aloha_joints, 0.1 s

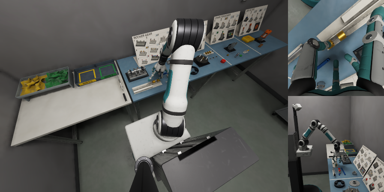R joints 27 32 105 9 45 -33, 533 -209 78, 2 12 -99, 100 -1 2, 53, tips 0 -35 147, 110 -35 132, 20 28 146, -20 28 147, -113 -37 129. Torso joints 674. Base. Camera 4 159 783, 46 -20 -87, -39 -92 0
[0.473, 0.561, 1.834, 0.162, 0.789, -0.582, 0.34, 0.000, -0.035, 0.147, 0.110, -0.035, 0.132, 0.020, 0.028, 0.146, -0.020, 0.028, 0.147, -0.113, -0.037, 0.129, 0.674, 0.000, 0.000, 0.000]

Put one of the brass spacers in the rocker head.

[0.475, 0.566, 1.836, 0.162, 0.782, -0.587, 0.34, 0.000, -0.035, 0.147, 0.113, -0.036, 0.128, 0.020, 0.029, 0.146, -0.020, 0.029, 0.147, -0.112, -0.037, 0.129, 0.674, 0.000, 0.000, 0.001]
